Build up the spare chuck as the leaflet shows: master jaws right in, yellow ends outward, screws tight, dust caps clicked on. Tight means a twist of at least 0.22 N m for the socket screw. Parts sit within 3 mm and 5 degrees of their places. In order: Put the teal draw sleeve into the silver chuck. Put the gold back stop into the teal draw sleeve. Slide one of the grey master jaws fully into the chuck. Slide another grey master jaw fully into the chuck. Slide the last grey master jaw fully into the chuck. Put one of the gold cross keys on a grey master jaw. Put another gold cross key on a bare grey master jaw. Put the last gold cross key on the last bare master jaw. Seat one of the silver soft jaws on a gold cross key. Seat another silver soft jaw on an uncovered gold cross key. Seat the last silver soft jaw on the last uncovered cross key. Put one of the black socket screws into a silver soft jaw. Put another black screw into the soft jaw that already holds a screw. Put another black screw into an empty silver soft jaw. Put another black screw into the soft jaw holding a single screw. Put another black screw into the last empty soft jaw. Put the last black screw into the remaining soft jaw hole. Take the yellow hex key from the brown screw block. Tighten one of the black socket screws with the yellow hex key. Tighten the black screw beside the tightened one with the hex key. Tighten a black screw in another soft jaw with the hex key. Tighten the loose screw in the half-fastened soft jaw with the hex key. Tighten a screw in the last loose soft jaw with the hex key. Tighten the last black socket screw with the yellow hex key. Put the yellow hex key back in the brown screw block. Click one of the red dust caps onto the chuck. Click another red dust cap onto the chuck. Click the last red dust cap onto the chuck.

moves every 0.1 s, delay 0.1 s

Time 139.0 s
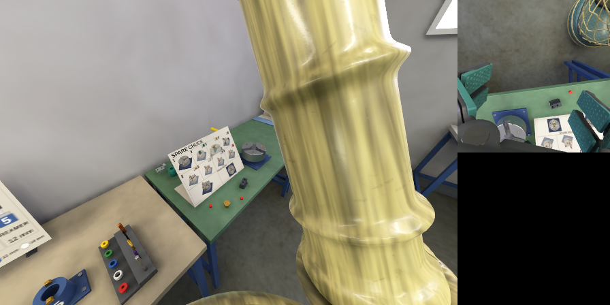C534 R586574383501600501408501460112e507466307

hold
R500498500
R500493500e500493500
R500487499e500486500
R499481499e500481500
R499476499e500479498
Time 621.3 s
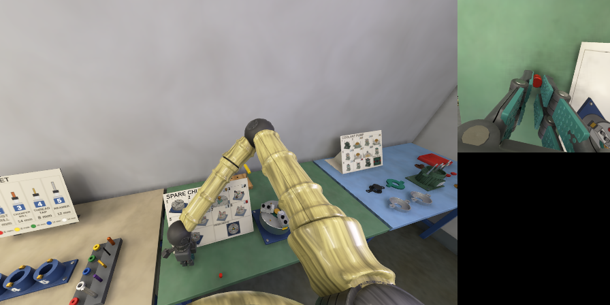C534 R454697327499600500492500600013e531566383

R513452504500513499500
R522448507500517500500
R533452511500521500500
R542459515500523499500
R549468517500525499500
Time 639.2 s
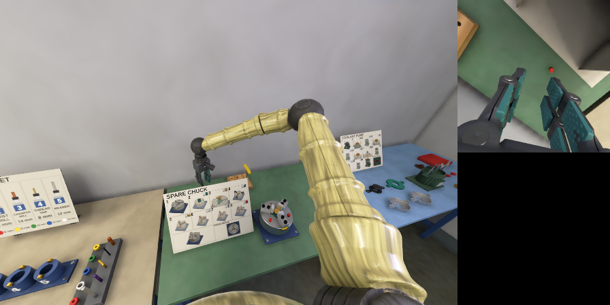C534 R462658412501600500427500431034e569548381

R473552485500478501500
R484553490500481501500
R492548495500486501500
R497538498500491501500
R501527500
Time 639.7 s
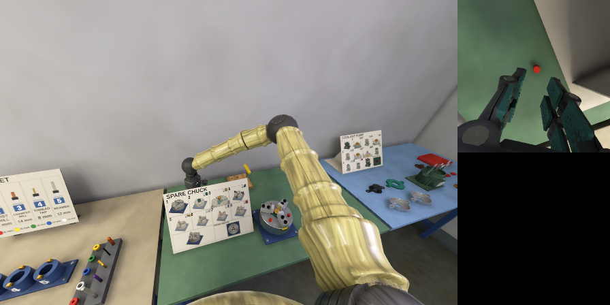C534 R451682405500600499455500411034e552563384

R501517500
R501507500501500500500
hold
hold
hold
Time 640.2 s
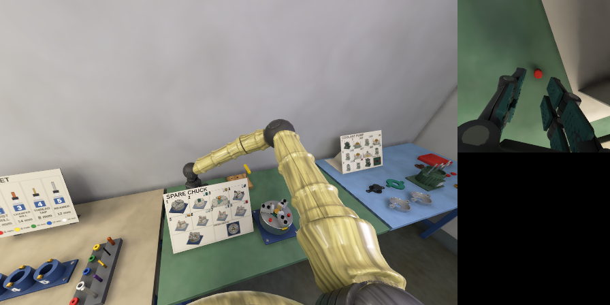C534 R451690406500600500458500409034e551568385

hold
hold
R500500500
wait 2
R499506499
R498512497
R497517497
R498518499
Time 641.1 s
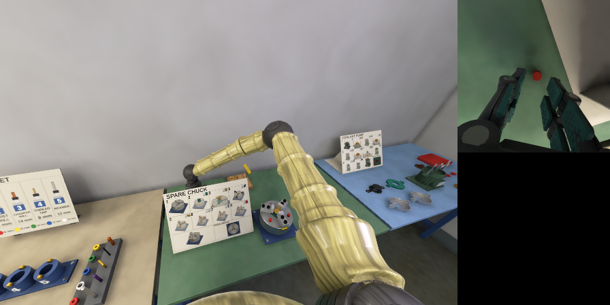C534 R451694405500600500458500409034e550570385

R499516499
R500512499
R500506500
hold
hold
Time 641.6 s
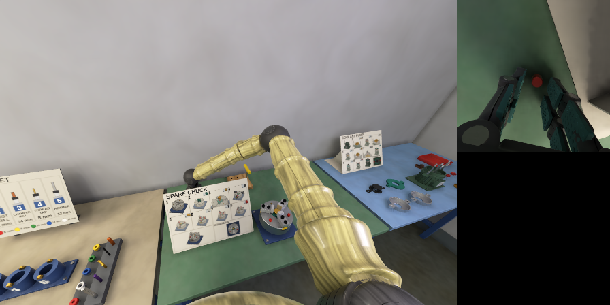C534 R450700405500600500458500409034e547574385

hold
hold
R500499500500500500466
hold
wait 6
R500494500
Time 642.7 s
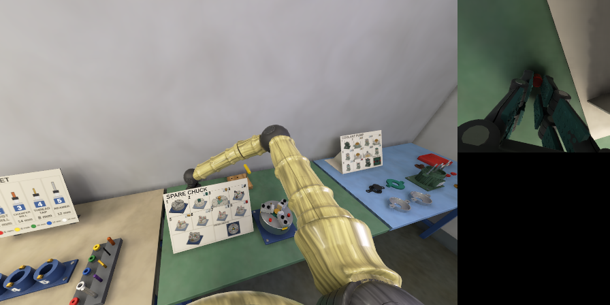C534 R450700405500600500458500409014e547574385

R500484500500501500500
R501469501500502500500
R504455502500504500500
R511446506500506500500
R520443510499508499500
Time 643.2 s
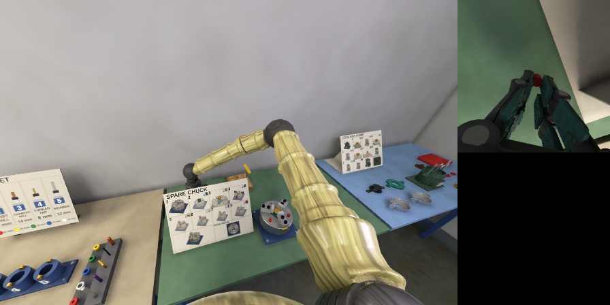C534 R451688405500600501455500411014e552566385

R531448517499510499500
R541457523499511500500
R550469527500512500500
R555482530500512499500
R558491531500512499500
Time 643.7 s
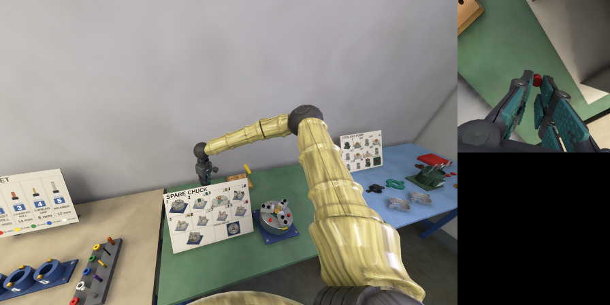C534 R469662415499600500439500421014e573553381

R559497529500513499500
R561499523500514499500
R564500515500514499500
R565500505500513500500
R564499495500513500500
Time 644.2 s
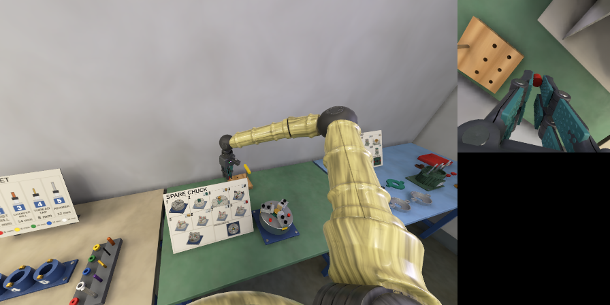C534 R502660429500600500422500438014e597553374

R563499484500513499500
R559499473500513499500
R555500464500512499500
R551500458499511499500e557515459
R548502455499510499500
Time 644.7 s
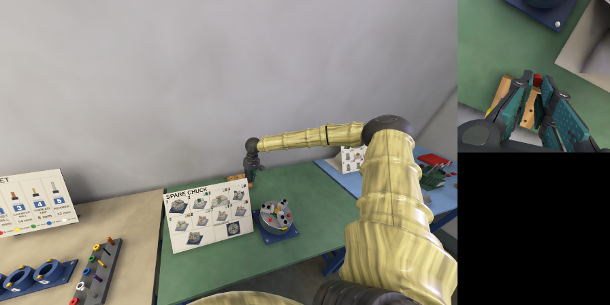C534 R536660419500600501409500459014e628555357

R547507455499509499500
R541513461499508499500
R532520469499506499500
R520523480499504499500
R509522490
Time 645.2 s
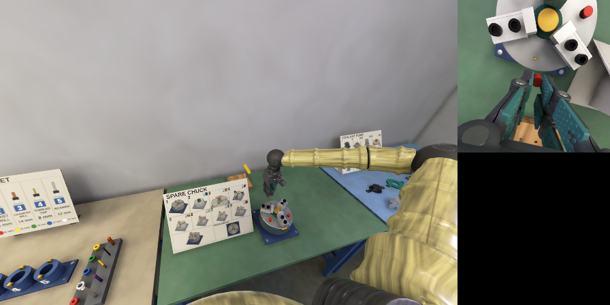C534 R559666398500600501404500474014e652567334

R502515498
R499506500
hold
hold
hold
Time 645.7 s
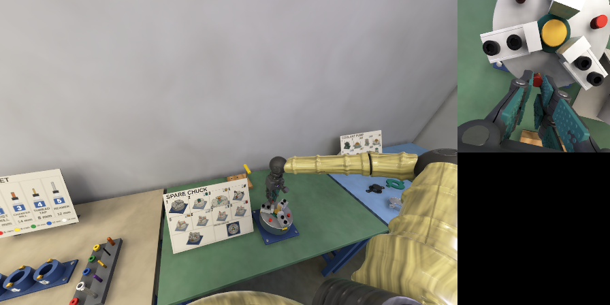C534 R562673395501600500403501475014e653569333

hold
hold
R498499499
hold
hold
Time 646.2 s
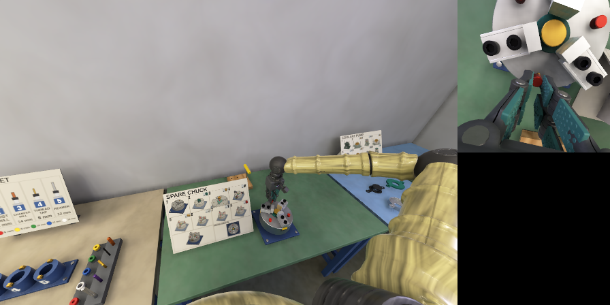C534 R561673395501600500403501475014e653569333

R500500500
hold
R499502499500500501500
R497504498
R497505499500500501500
